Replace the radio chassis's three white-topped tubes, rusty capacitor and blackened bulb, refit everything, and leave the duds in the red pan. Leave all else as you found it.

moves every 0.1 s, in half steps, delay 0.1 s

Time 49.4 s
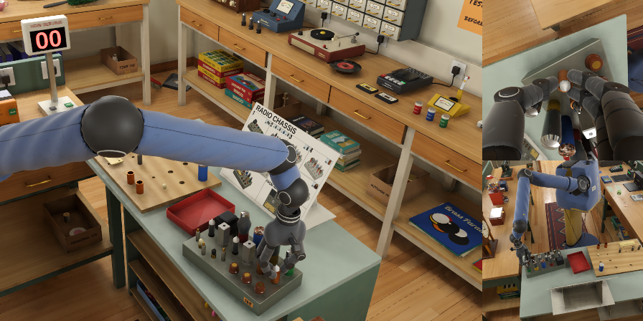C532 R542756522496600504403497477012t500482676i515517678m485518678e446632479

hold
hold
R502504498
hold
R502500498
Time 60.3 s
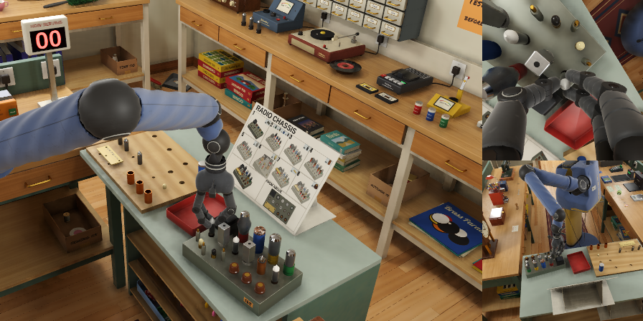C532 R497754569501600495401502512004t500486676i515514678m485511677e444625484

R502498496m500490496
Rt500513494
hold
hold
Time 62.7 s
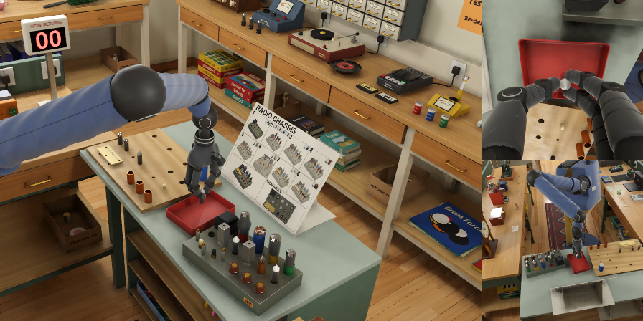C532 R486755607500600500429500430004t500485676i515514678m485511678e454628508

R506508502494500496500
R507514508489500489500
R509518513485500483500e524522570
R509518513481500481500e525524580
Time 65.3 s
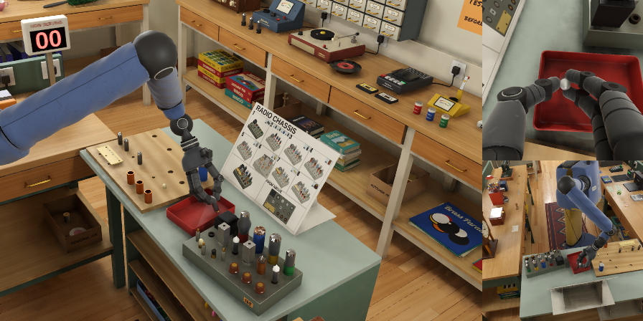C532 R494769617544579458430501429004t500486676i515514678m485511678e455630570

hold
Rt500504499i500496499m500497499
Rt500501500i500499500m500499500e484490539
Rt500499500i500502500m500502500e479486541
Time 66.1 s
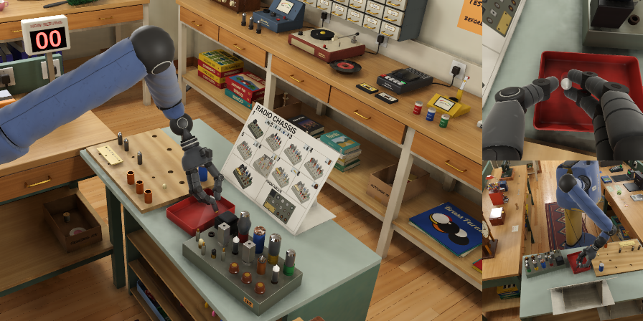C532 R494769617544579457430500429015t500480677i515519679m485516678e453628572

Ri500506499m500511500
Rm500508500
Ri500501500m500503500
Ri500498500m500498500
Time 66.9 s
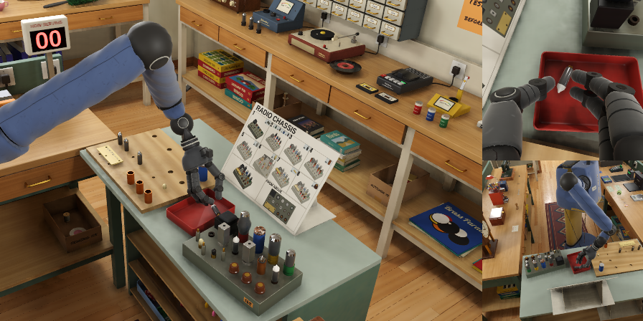C532 R494768617542581458430500429024t500476677i515523678m485523678e450624572

R506466494515500515500
R511458483515500515500
R514456465513502513500
R517454453509502509500
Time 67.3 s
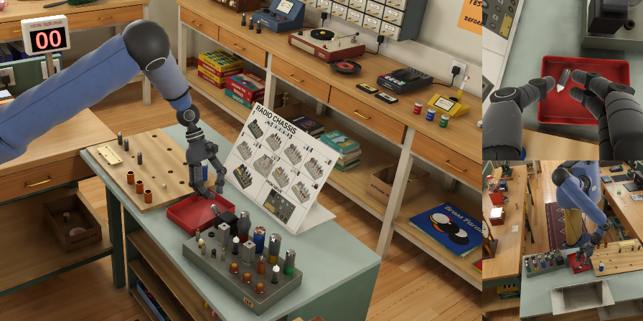C532 R495759614534588467429501429024t500476677i515523678m485523678e451619553

R517452447510502507500
R519452445510502507500
R522454443509502509500
R522456439509504509500
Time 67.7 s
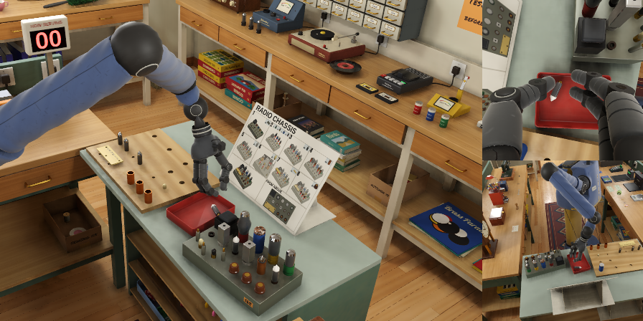C532 R499748603528592474429502430024t500476677i515523678m485523678e449613533

R524458433509504509500
R526458429511502509500
R527458423513502511500
R527458416513504511500
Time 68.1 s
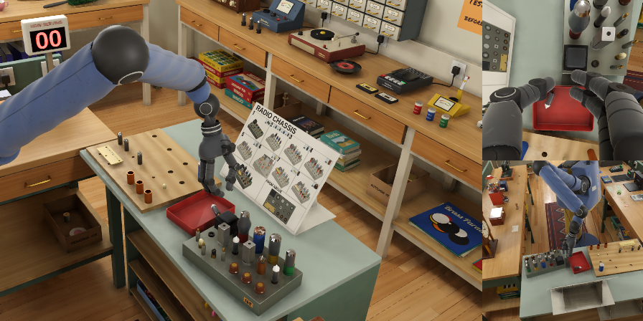C532 R504739588521596482427503432024t500476677i515523678m485523678e443610511

R528460410515504511500
R528464402517504511500
R530478398519504513500
R533494394519506513500
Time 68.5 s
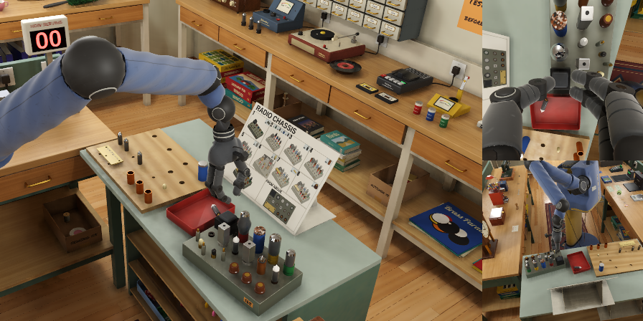C532 R509731567512599495424506435024t500476677i515523678m485523678e434610488

R530526406515504511500
R523558425513504509500
R515568455
R507558478502502502500
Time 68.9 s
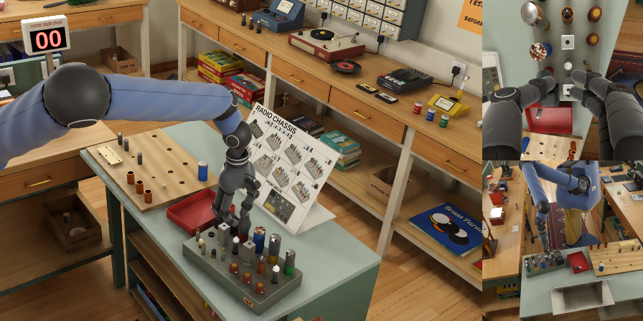C532 R514740552505600505422507438024t500476677i515523678m485523678e433617475

R500536494500500500500
R500514498
hold
hold
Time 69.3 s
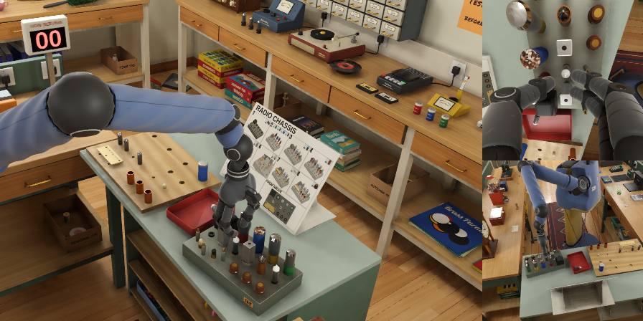C532 R514744551505600505422507438024t500476677i515523678m485523678e434619474

hold
hold
R502506498
R502506500
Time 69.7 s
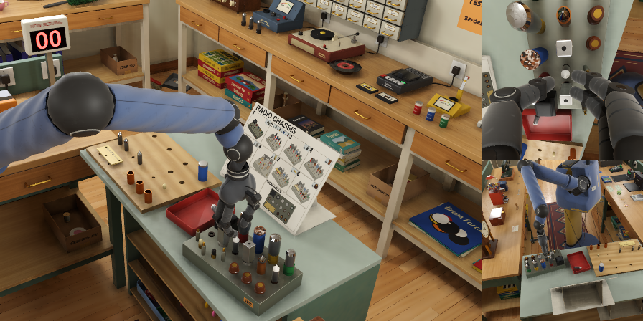C532 R514744551505600504422507438024t500476677i515523678m485523678e434619474

hold
hold
R506520496t500502500i500499500m500499500
R508538495t500502499
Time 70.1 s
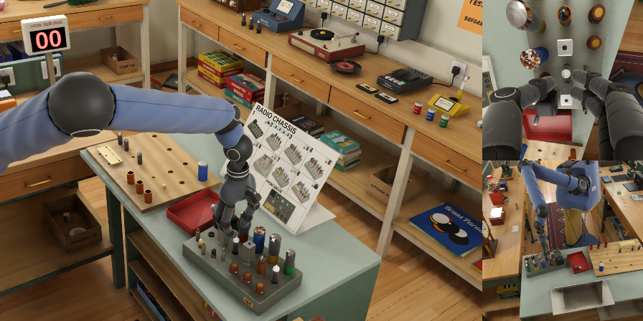C532 R514746551505600504422507438023t500477677i515523678m485522678e435620474

R506550496t500506498i500496499m500496499
R504550498t500502500i500499500m500499500
R502542498t500505499i500497499m500497499
R502528498t500498501i500500501m500500501
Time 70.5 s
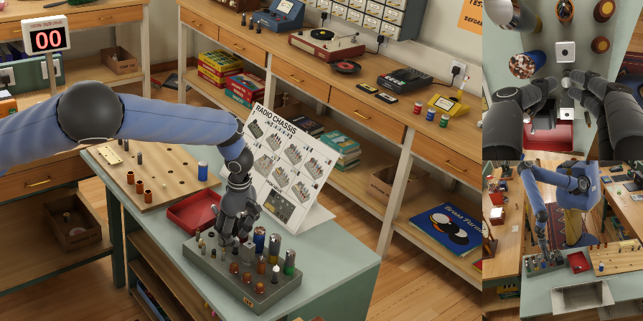C532 R515755551505600504422507438017t500481676i515520677m485520677e438624475

R502516498t500497501
hold
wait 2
R500504498t500505500i500495500m500495500
R498504496
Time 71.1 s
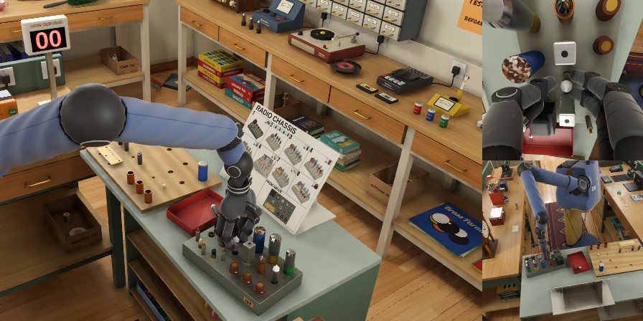C532 R515757551505600504422507438019t500478677i515520678m485520678e439625475

Rt500505500i500494500m500495500
Rt500505500i500494500m500494500
R502504498t500505500i500494500m500494500
Rt500501499i500498499m500498499
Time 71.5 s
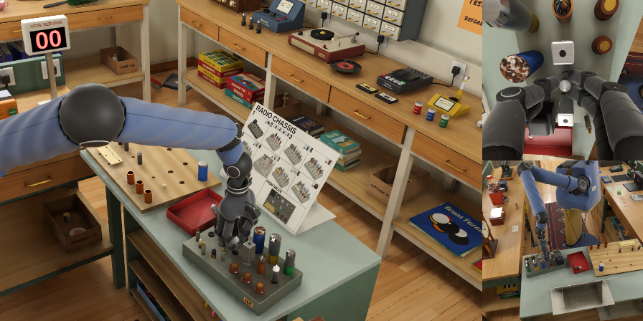C532 R514757551505600504422507438008t500484677i515515679m485515679e439625474

R502502498t500506497i500495497m500495497
R502500498t500511495i500491496m500491496
R502496498t500514493i500488495m500489495
R502492498
R502490496t500513494m500489495
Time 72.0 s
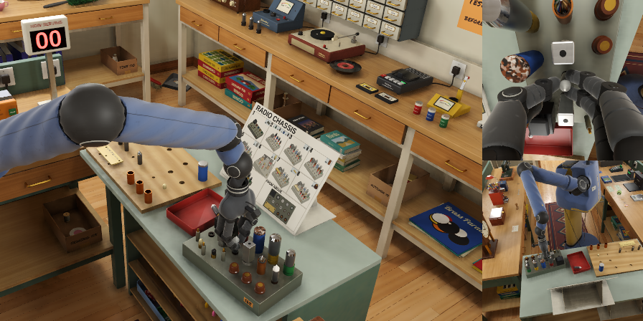C532 R514756551505600504422507438004t500486676i515513678m485513678e438624474

R502492496i500489496m500489496
hold
R502502498
hold
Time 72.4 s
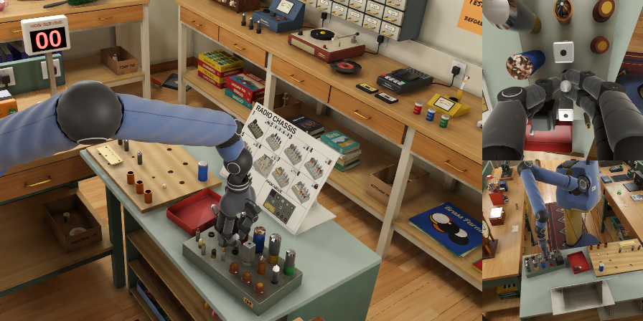C532 R514754551505600504422507438004t500487675i515513678m485513678e438623474

hold
R502484498t500511496i500490496m500490496
R500460500t500510497i500491497m500491497
R496438506t500509497i500492497m500492497
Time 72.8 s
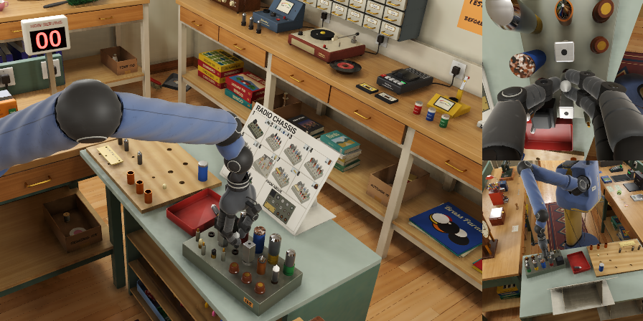C532 R514750551506600505422507438004t500486676i515513678m485513678e436621474

R493428518500500502500m500493497
R484430539500498502500t500508497i500492497
R474446561498496504500i500493497
R465474578498494504500
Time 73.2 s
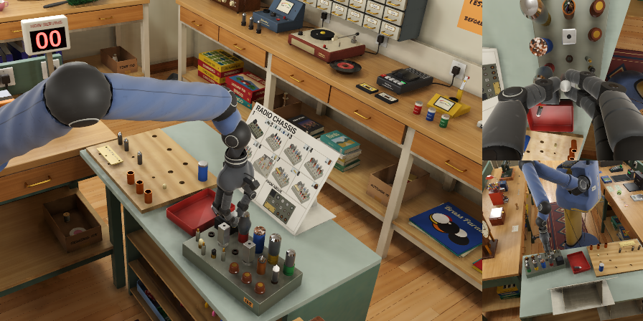C532 R510734560505600504423506437005t500486676i515513678m485513678e433614479

R461500586498494504500m500493498
R457522586t500507497e539514552
R457534582500496502500e543522553
R459542580500494504500e546524559
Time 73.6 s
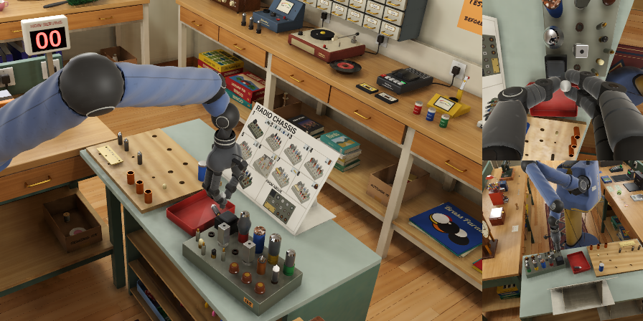C532 R500737579503600502425504434005t500486676i515513678m485513678e439615488

R463544578500494504500e548528565
R463550578498496502500
R463554574498496502500
R466552570500496502500
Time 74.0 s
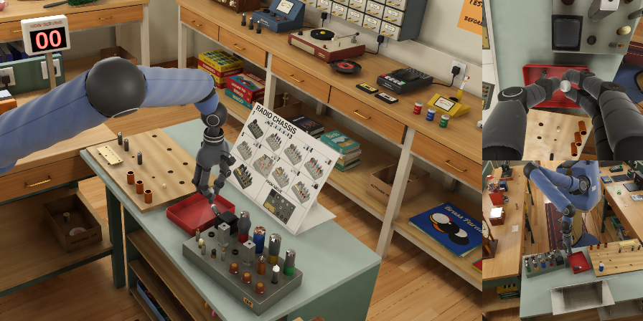C532 R492747596501600500428501431005t500486676i515513678m485513678e448622500

R470550562502496502500
R477542547502496502500
R484532533
R493518516
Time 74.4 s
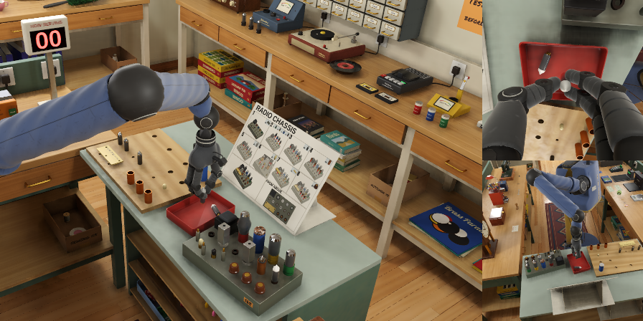C532 R486756607500600500429500429005t500486676i515513678m485513678e455628508

R500506502500500500500
R502502498
hold
R502504498
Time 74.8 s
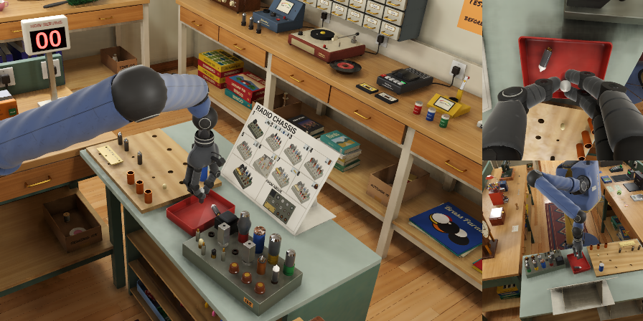C532 R486756608500600500429500429005t500486676i515513678m485513678e455629509

R502508500494500494500
R502514504489500487500
R502518508483500483500e524520570
R503518510481500481500e525524580
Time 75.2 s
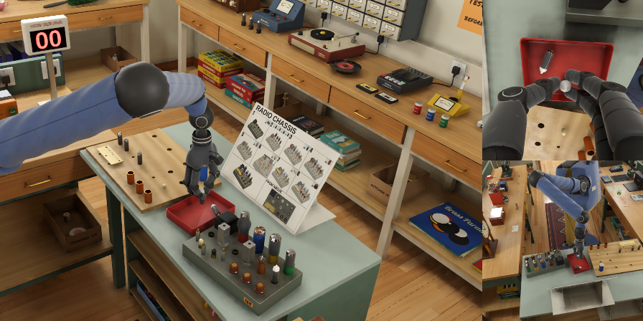C532 R486758610508599492429500429005t500486676i515513678m485513678e457629516

R505520510481500481500
R502520508481500481500
R502518508481500481500
R504516508481500483500
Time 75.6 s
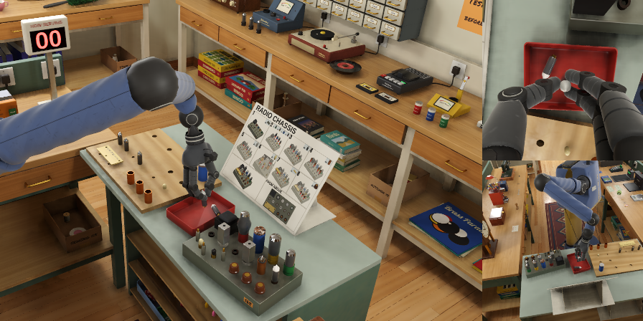C532 R487762612522595478429500429005t500486676i515513678m485513678e459631532

R504518508483500483500
R504518506483498483500
R502516506483498483500
R502516506485500483500i500494498
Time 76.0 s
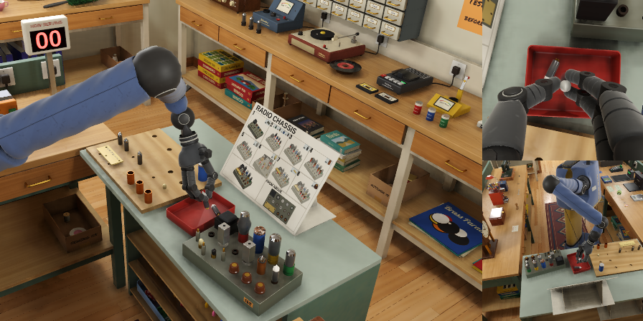C532 R487764614534588466430500429005t500486676i515513678m485513678e459630549

R504520508485500483500
R504520506483500483500
R502522504489500489500
R502526500496500496500e484500563
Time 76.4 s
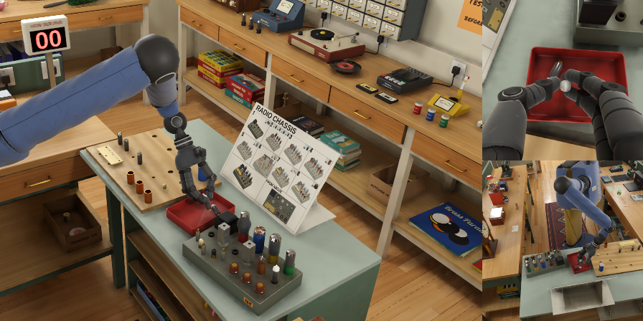C532 R488768615543579457430500429005t500486676i515513678m485513678e456631567

R502518494e485494543
R502508496
hold
hold
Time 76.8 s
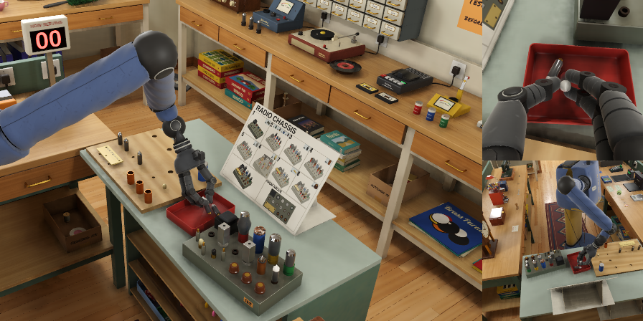C532 R488771615544579457430500429005t500486676i515513678m485513678e455630570

hold
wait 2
R502500494
hold
hold
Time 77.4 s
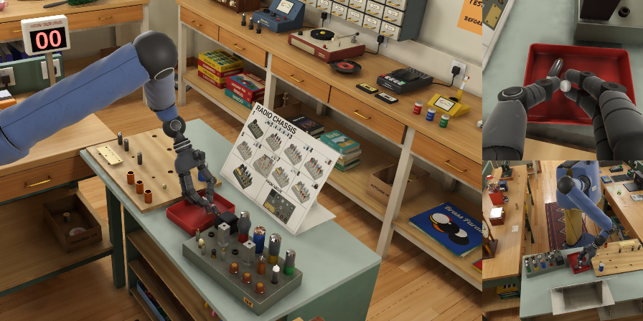C532 R488770615544579457430500429005t500486676i515513678m485513678e455630569

hold
Rt500504498i500497499m500496498
R500502498t500501500i500499500m500499500e484490533
Rt500499500i500501500m500501500e480484537
Rt500498500i500503500m500503500
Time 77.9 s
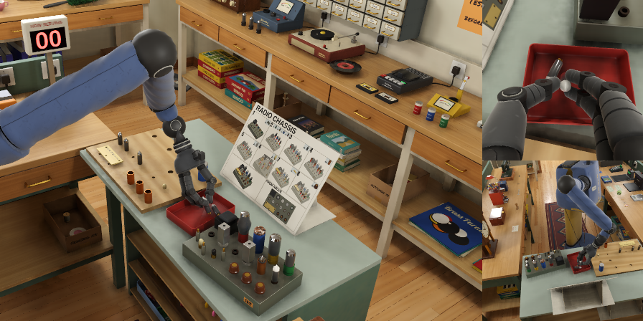C532 R488770615544579457430500429006t500485677i515514678m485514679e453628571

Rt500496500i500504500m500504500
Rt500494500i500507500m500507500
Rt500493500i500508500m500508500
Ri500505500m500505500
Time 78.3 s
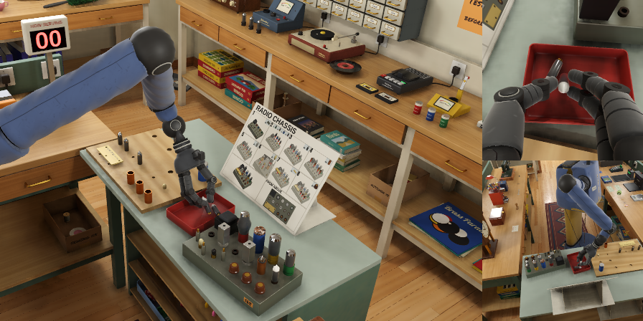C532 R488770615544579457430500429019t500479677i515520678m485521678e453628571

hold
hold
hold
Re484490533
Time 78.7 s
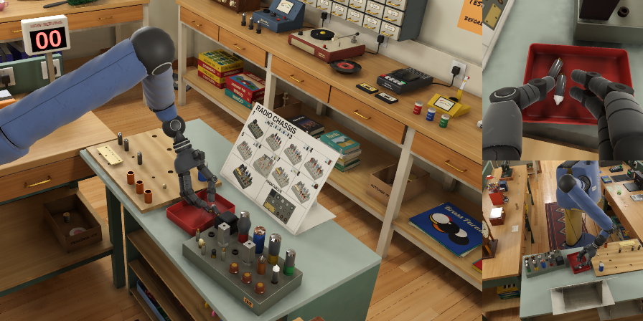C532 R488770615544579457430500429024t500476677i515523678m485523678e453628571

R504498498502500502500e478480533
R502490498506500504500e481474513
R502480496509500509500e485468487
R502468492513500515500e480454467
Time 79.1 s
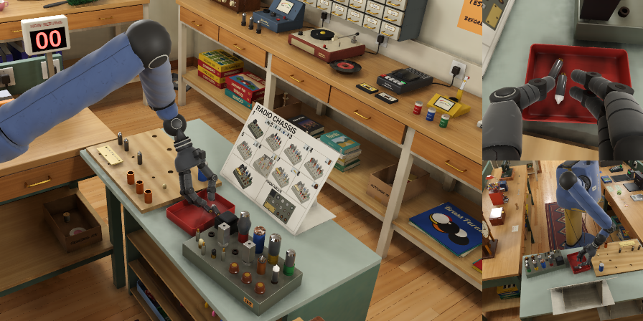C532 R488768615541582460430500429024t500476677i515523678m485523678e450622569

R509456485515502517500e477448450
R524444463513506513500e482456437
R536440442509510509500
R544442431507512508500
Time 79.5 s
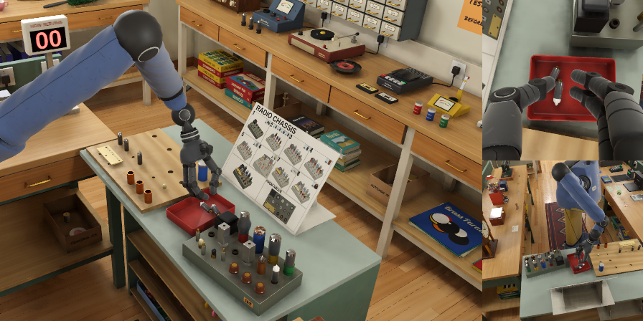C532 R491756608531589467427500432024t500476677i515523678m485523678e447612551

R549446425507514508500
R551450419507516508500
R553452413509516509500
R554454411509516509500
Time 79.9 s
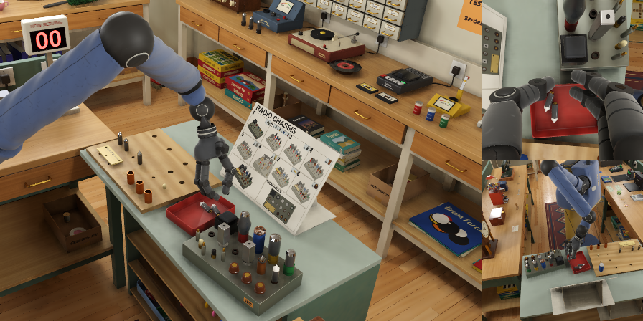C532 R502745591522593470420500440024t500476677i515523678m485523678e444608530

R554458409509518509500
R556464411509518509500
R558468411509516509500
R558472409512516507500
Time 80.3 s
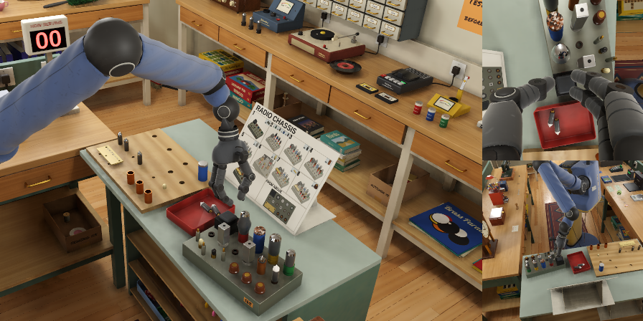C532 R513736572512596476413498451024t500476677i515523678m485523678e440606513

R558474405512518507500
R556478403512518507500
R558482407512516507500
R558488407512516505500
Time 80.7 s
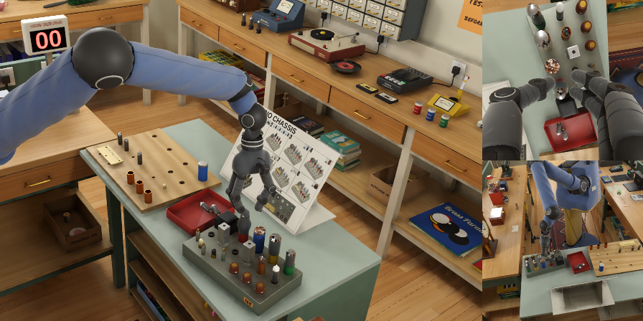C532 R526730552504599485407498463024t500476677i515523678m485523678e438608501

R558496405514518505500
R556508405514518505500
R554520409512516505500
R547542419512514505500
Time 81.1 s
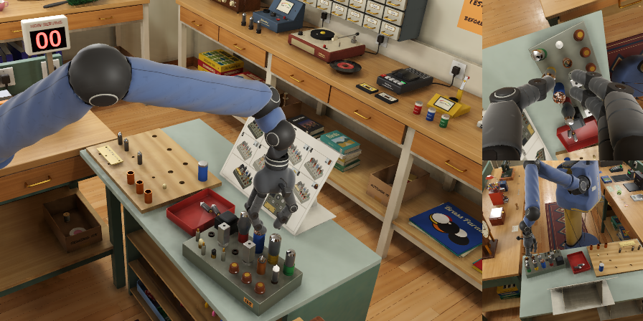C532 R537731533498600495403497475024t500476677i515523678m485523678e440614492

R538560432510512503500
R523564455504508500500
R511552479
R502532492500500498500
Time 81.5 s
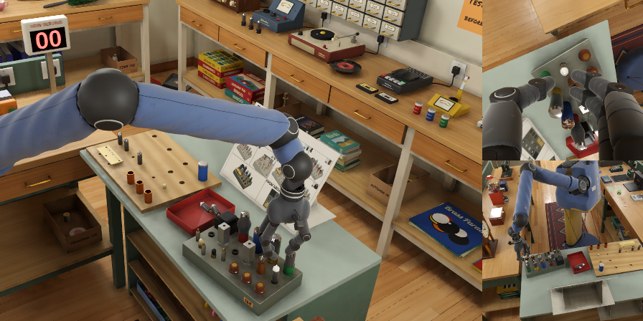C532 R543743523496600500402496480024t500476677i515523678m485523678e444623487

hold
hold
R502504500
hold
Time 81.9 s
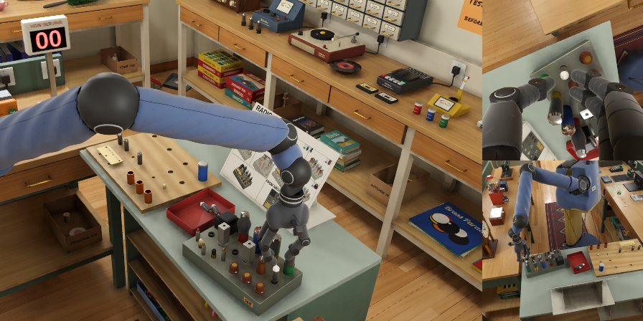C532 R543744522497600500402497480024t500476677i515523678m485523678e444624486

hold
hold
R502506498
hold
hold
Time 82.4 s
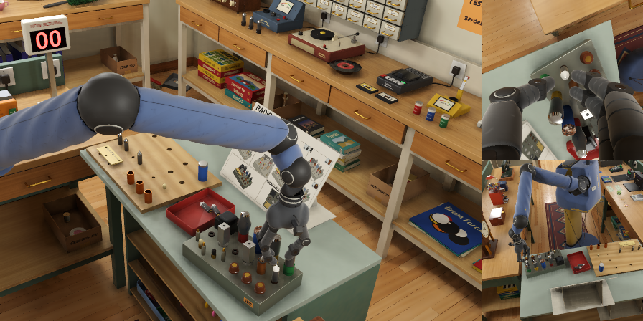C532 R543744523497600500402497480024t500476677i515523678m485523678e444624486

hold
R500520498t500501499i500498499m500498499
R498538498500502500500t500505498i500495498m500495498
R498550498t500502499i500498499m500498499
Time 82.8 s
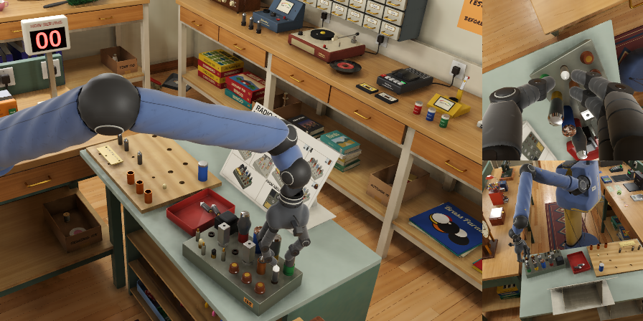C532 R542747523497600500402497481022t500477676i515522678m485522678e445626485

R500552498t500505499i500496499m500496499
R500544498t500508498i500494499m500494499
R502530500t500509497i500493498m500493498
R502516498t500496502i500503501m500503501
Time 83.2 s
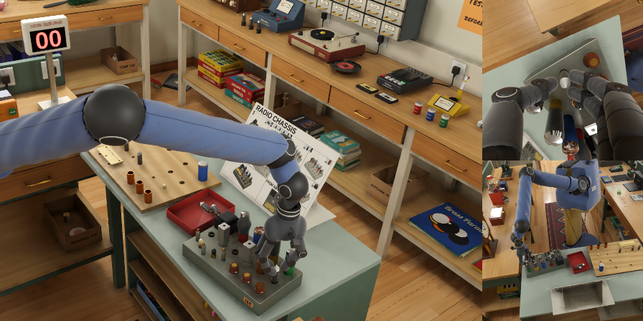C532 R542756523497600500402497481009t500484674i515516676m485516676e447630484

Rt500492503i500505502m500506502
Rt500491503i500506502m500507502
Rt500497501i500503501m500503501
Ri500501500m500500501
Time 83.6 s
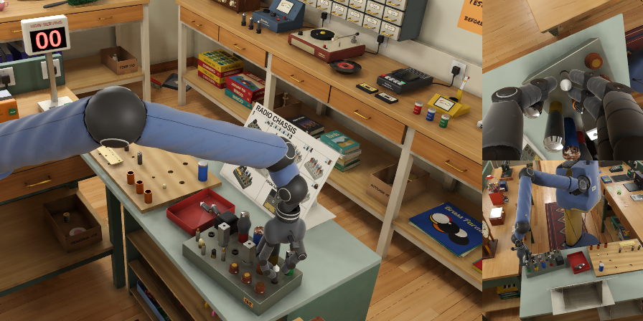C532 R542757523497600500402497481021t500478677i515521678m485521678e447630484

Rt500501500m500499500
R500502496i500499500
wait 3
Rt500505500i500495500m500495500
hold
